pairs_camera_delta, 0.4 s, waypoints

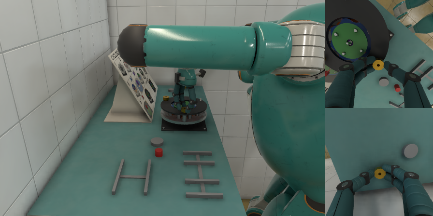R 119 -120 1379, -4 92 40, -99 -8 7, 16, tips 0 -17 144, 12 16 146, -12 17 146. L 80 -1 914, 0 92 39, 50 34 -79, 17, tips 0 18 145, 12 -16 146, -12 -16 146. Base. Camera 452, 0 -92 -39

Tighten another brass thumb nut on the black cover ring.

R: position x=+0 y=+0 z=+0 grip=-15 thumb thumb_x=+0 thumb_y=+12 thumb_z=-5 index index_x=+0 index_y=-8 index_z=-3 middle middle_x=+0 middle_y=-12 middle_z=-4 | L: position x=+0 y=+0 z=+1 rotation rx=+0.2 ry=+44.1 rz=+18.7 grip=-15 thumb thumb_x=+0 thumb_y=-10 thumb_z=-4 index index_x=+0 index_y=+5 index_z=-2 middle middle_x=+0 middle_y=+5 middle_z=-2 | base forward=+0 left=+0 turn_left=+0.0
